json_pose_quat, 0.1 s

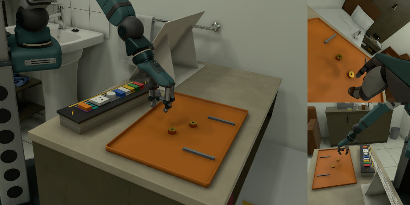R 322 -563 77, -1 0 -100, 41 -91 -1, 17, tips 15 24 124, 15 69 126, 6 43 74. Base. Camera -97 -1274 475, 44 79 -43, 89 -46 6
{"arm": {"position": [0.322, -0.563, 0.077], "rotation": [0.002, -0.978, -0.208, 0.003], "gripper": 0.017, "thumb": [0.015, 0.024, 0.124], "index": [0.015, 0.069, 0.126], "middle": [0.006, 0.043, 0.074]}, "base": [0.000, 0.000, 0.000]}

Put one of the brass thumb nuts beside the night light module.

{"arm": {"position": [0.333, -0.586, 0.065], "rotation": [0.000, -0.979, -0.205, 0.001], "thumb": [0.015, 0.024, 0.125]}}
